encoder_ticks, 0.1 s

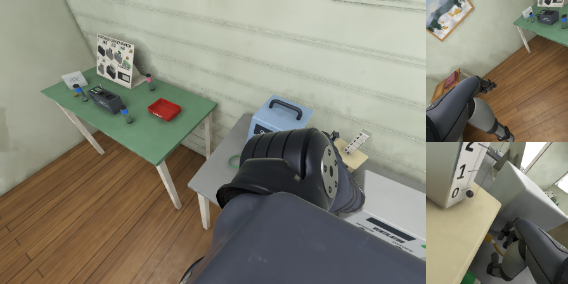R joints -38 29 65 58 11 -98 128, -170 -668 26, -14 0 -99, -93 34 13, 16, tips 17 25 106, 17 69 107, 6 43 74, -10 41 66, -21 39 60. L joints 71 52 -36 134 70 -114 62, 430 218 468, 0 0 -100, -100 0 0, 96, tips 15 12 123, 21 -106 124, 4 -106 125, -13 -107 122, -28 -104 102. Torso joints 831. Base. Head -58 50. Camera 91 -65 738, 34 -55 -77, -85 -53 0
1614,2378,2790,2713,2175,930,3503,16,17,25,106,17,69,107,6,43,74,-10,41,66,-21,39,60,2859,2641,1634,3572,2840,756,2755,96,15,12,123,21,-106,124,4,-106,125,-13,-107,122,-28,-104,102,831,0,0,2048,1389,2616

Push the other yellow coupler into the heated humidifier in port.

1621,2390,2795,2684,2178,946,3498,16,17,25,106,17,69,107,6,43,74,-10,41,66,-21,39,60,2859,2641,1633,3572,2840,756,2755,96,15,12,123,21,-106,124,4,-106,125,-13,-107,122,-28,-104,102,831,0,0,2048,1391,2616
